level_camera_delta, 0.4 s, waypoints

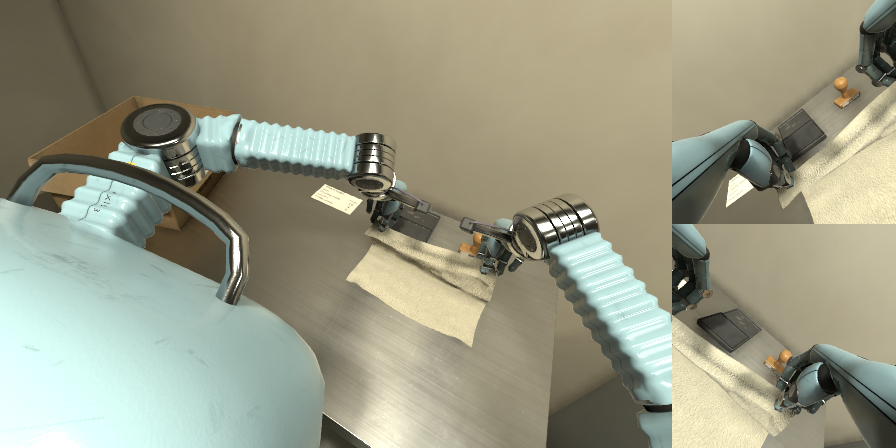R 335 461 403, -9 98 -17, 46 19 87, 0, tips 16 83 125, 25 97 127, 7 97 127, -11 93 123, -28 95 106. L 145 461 505, -10 98 -17, -46 -20 -86, 0, tips 16 -82 125, 24 -97 127, 6 -98 126, -11 -96 122, -27 -99 107. Camera 1462, 6 68 73, 100 -9 0

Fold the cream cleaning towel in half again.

R503493507499500501500t501504499i500497499m499498499r500501500l500501500 L504493506499500501500t500499500i500501500m500500500l500500500
